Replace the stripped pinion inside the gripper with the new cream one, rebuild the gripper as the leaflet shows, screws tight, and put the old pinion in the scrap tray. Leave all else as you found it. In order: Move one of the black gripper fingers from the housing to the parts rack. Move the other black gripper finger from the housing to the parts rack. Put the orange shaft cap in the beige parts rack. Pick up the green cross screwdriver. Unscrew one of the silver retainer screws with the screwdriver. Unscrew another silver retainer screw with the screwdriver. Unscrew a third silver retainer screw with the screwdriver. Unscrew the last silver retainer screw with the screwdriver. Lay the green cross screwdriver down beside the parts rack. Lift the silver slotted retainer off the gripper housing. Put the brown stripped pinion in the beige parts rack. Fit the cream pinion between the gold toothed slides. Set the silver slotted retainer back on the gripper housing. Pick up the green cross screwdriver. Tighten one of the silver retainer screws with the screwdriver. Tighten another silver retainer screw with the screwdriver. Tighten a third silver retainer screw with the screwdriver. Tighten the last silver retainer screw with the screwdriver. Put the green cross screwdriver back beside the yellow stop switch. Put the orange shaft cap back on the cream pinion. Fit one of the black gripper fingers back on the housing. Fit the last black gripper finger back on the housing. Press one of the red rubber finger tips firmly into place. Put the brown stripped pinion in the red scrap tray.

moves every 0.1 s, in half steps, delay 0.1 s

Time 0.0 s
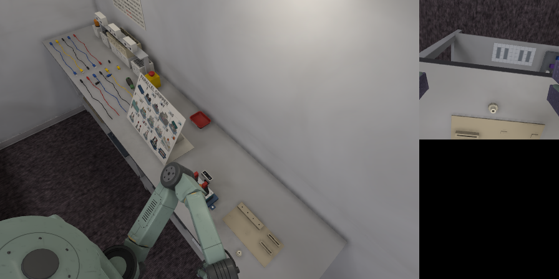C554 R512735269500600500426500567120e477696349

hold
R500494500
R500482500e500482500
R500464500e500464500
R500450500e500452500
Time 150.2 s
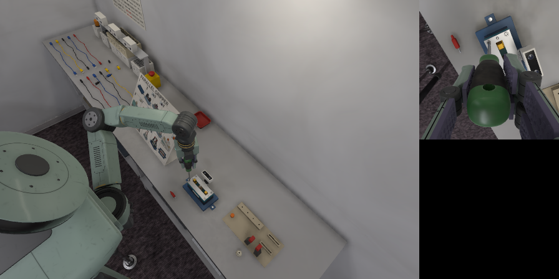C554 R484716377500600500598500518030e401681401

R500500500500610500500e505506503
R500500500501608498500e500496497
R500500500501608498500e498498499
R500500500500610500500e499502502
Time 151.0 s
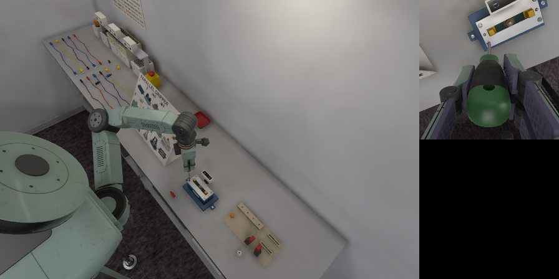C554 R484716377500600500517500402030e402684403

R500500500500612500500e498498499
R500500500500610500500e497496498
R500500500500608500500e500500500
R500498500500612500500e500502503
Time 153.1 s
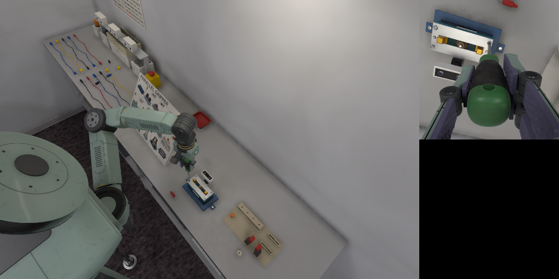C554 R484717377501600500412501548030e400681401

R500506500499392502500e496488492
R500506500499392502500e498498499
R500506500499390502500e498498499
R498506499500388500500e500504503
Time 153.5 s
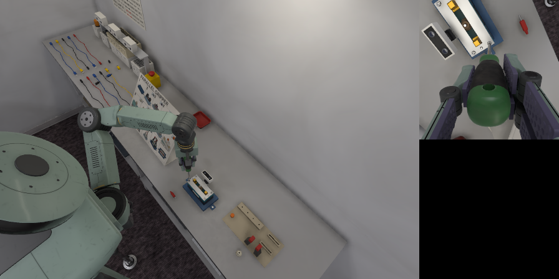C554 R484717377500600500403500476030e398676398

R500506500500392500500e501508506
R500506500497392500500e500504503
R500506500497390500500e500502500
R501506498500392500500e500504503
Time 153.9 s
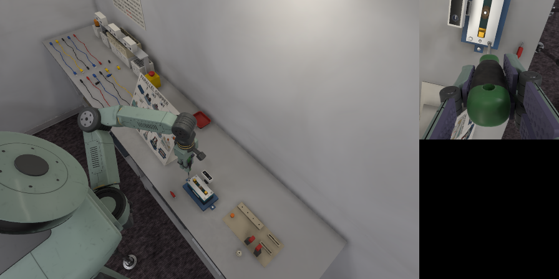C554 R483717377500600500449500414030e398676398

R501506498500392500500e502506504
R501506498500392500500e500502500
R500506500498392499500e498502499
R500506500498390499500e498506503
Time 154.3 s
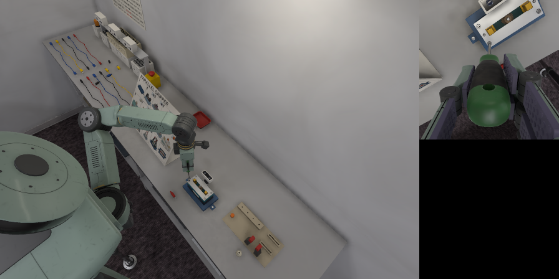C554 R483717377500600500522500403030e398676398

R500506500498392499500e501510506
R501506498500392500500e498496496
R503506500500390500500e498494496
R502506501500392500500e498500499
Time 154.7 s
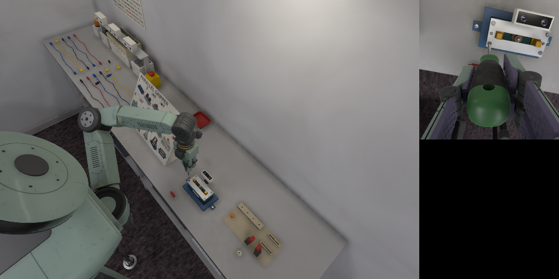C554 R483717377500600500584500446030e398676398

R502506501500392500500e497502500
R500506500500390500500e497502500
R500506500500392500500e499504502
R500506500500392500500e493486490
